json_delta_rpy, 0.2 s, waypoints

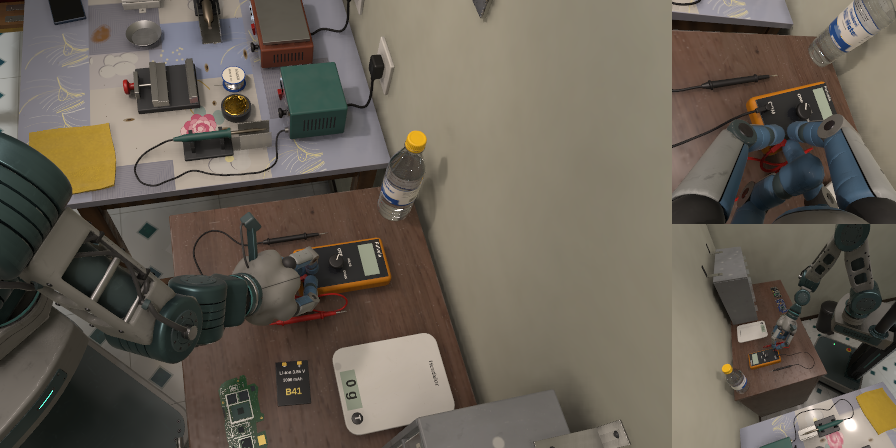R 363 452 69, 16 68 -72, 97 -23 0, 5, tips 0 -12 158, 18 0 158, 0 11 159, 23 0 98. Camera 544 138 923, -20 44 -88, 84 54 8

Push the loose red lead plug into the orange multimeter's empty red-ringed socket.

{"arm": {"position": {"x": 0.9, "y": 5.1, "z": -9.2}, "grip": 0.00, "thumb": {"thumb_x": 0.0, "thumb_y": 3.5, "thumb_z": -1.7}, "index": {"index_x": 0.0, "index_y": 0.0, "index_z": 0.3}, "middle": {"middle_x": 0.0, "middle_y": -7.3, "middle_z": -3.8}, "ring": {"ring_x": -0.1, "ring_y": 0.0, "ring_z": 0.0}}}
